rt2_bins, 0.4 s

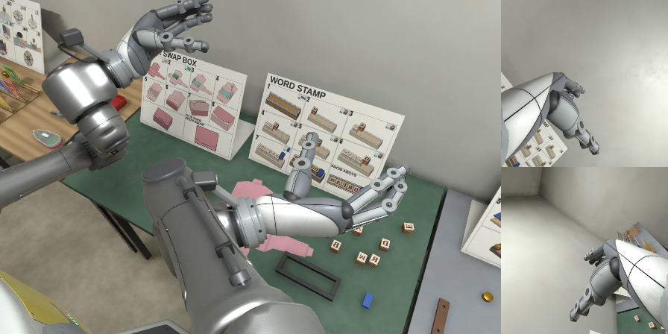R 483 -374 572, 99 -9 7, -9 -100 0, 104, tips 9 -10 133, 25 112 135, 7 113 135, -11 113 131. L 594 -60 625, 55 -83 12, -83 -55 -1, 104, tips 9 10 133, 25 -112 135, 6 -113 135, -11 -113 131. Base. Camera 185 -419 918, 50 35 -79, 51 -86 -6

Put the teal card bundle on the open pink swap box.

0 128 126 128 128 128 128 0 128 128 128 128 128 128 128 128 128 128 128 128 128 126 128 128 128 128 0 128 128 128 128 128 128 128 128 128 128 128 128 91 44 147
